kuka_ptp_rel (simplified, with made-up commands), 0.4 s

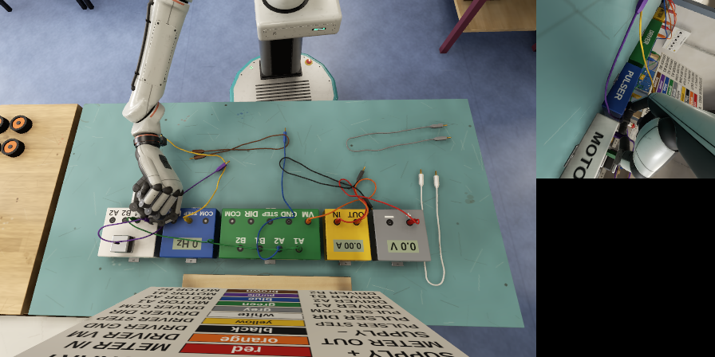R joints 40 55 75 -52 -56 -19, 837 -441 78, 81 -53 -26, 55 84 1, 0, tips 26 55 155, 37 78 159, 9 63 92, -14 61 81, -31 59 74. Torso joints 495. Base. Camera 983 -99 774, -32 -2 -95, 8 100 -5

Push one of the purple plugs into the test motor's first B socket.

PTP_REL {A1 -0.03, A2 0.05, A3 -0.03, A4 0.05, A5 0.01, A6 -0.05}
GRIP(0.5)
SET_thumb({thumb_x -0.4, thumb_y 4.3, thumb_z -1.8})
SET_index({index_x 1.1, index_y -3.2, index_z -1.2})
SET_middle({middle_x 0.0, middle_y 1.0, middle_z -1.1})
SET_ring({ring_x -0.9, ring_y -0.1, ring_z -0.9})
SET_little({little_x 0.0, little_y 0.5, little_z -0.9})
